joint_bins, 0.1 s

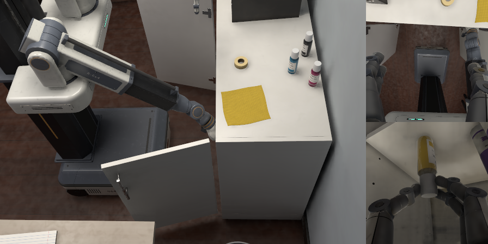R joints 1 49 173 -46 -15 -28, 646 -223 562, 60 -20 -77, 35 94 3, 18, tips 0 -16 144, 12 19 146, -12 18 146. L joints -10 112 106 0 -112 100, 530 83 1093, 0 0 -100, 0 -100 0, 126, tips 0 75 145, 12 -74 147, -12 -74 147. Torso joints 630. Camera 642 -1056 2014, -12 54 -83, 99 5 -11

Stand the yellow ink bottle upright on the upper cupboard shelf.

128 127 129 126 129 130 6 128 128 128 128 128 128 128 128 128 128 128 128 128 128 128 255 128 128 128 128 128 128 128 128 128 128
